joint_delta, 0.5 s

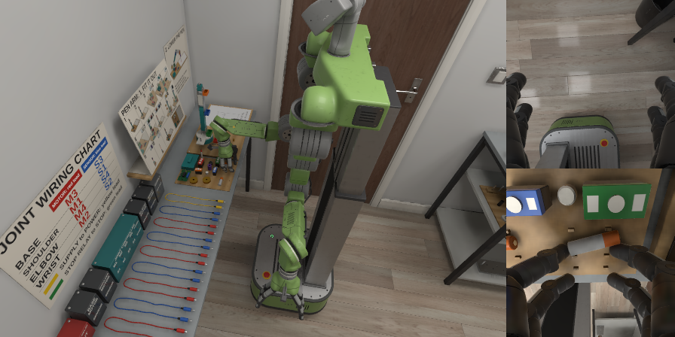R joints -7 -25 61 59 132 134 -132, 399 -154 10, -17 0 -98, -1 -100 0, 39, tips 18 -28 147, 18 27 146, -18 26 146, -18 -26 146. L joints 90 -30 14 122 150 102 -127, 88 491 21, 3 34 -94, 100 -9 0, 126, tips 18 74 147, 18 -74 147, -18 -74 147, -18 74 147. Torso joints 715. Base. Camera 157 902 1082, 8 -70 -71, -99 -16 4

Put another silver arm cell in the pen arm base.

R496497536482474527445521t500491500i500511501m500511501r500489501 L500500500500500500500500 B500500500
